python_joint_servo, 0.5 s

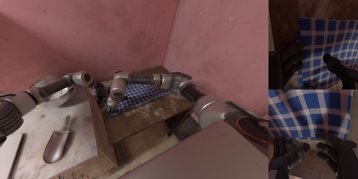R joints 64 30 -76 101 -121 72 71, 542 -30 41, 29 30 -91, -96 8 -28, 13, tips 0 -16 145, 23 15 146, 0 15 146, -23 15 147. L joints 80 13 -99 57 -74 58 -50, 646 -32 38, 2 -40 -92, 3 -91 40, 40, tips 0 29 145, 23 -28 146, 0 -28 146, -23 -28 146. Torso joints 711. Base. Head -24 46. Camera 123 -33 602, 64 -28 -72, -41 -91 0
right.servo_j([1.121, 0.518, -1.324, 1.757, -2.114, 1.252, 1.232])
right.gripper.move(0.013)
right.move_thumb(0.000, -0.016, 0.145)
right.move_index(0.023, 0.015, 0.146)
right.move_middle(0.000, 0.015, 0.146)
right.move_ring(-0.023, 0.015, 0.147)
left.servo_j([1.395, 0.220, -1.734, 0.989, -1.285, 1.015, -0.878])
left.gripper.move(0.040)
left.move_thumb(0.000, 0.029, 0.145)
left.move_index(0.023, -0.028, 0.146)
left.move_middle(0.000, -0.028, 0.146)
left.move_ring(-0.023, -0.028, 0.146)
torso.move(0.711)
base.move(0.000, 0.000, 0.000)
head.move(-0.420, 0.800)

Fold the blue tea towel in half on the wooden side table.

right.servo_j([1.111, 0.515, -1.329, 1.747, -2.125, 1.240, 1.229])
right.gripper.move(0.014)
right.move_middle(0.000, 0.015, 0.147)
left.servo_j([1.381, 0.217, -1.735, 0.978, -1.287, 1.006, -0.888])
left.gripper.move(0.039)
left.move_index(0.023, -0.027, 0.146)
left.move_middle(0.000, -0.028, 0.147)
left.move_ring(-0.023, -0.028, 0.147)
head.move(-0.417, 0.799)
